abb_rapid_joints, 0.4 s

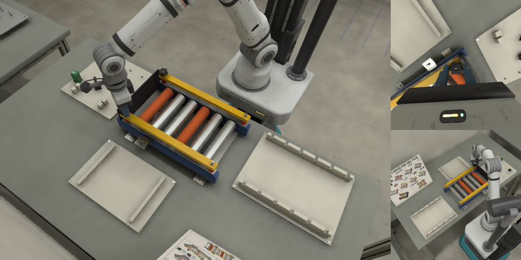R joints 26 26 94 0 59 2, 555 -243 950, 1 0 -100, -47 -88 0, 34. Torso joints 416. Base. Camera 910 269 1722, -46 -29 -84, -56 83 2
MoveAbsJ [26.2,26.4,93.9,0.0,59.3,2.0], vmax, fine, tool0;
g_MoveTo 33.6;
Set_torso [416.2];
Set_base [0.0,0.0,0.0];

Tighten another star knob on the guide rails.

MoveAbsJ [26.4,26.4,94.0,0.2,59.2,57.3], vmax, fine, tool0;
g_MoveTo 22.1;
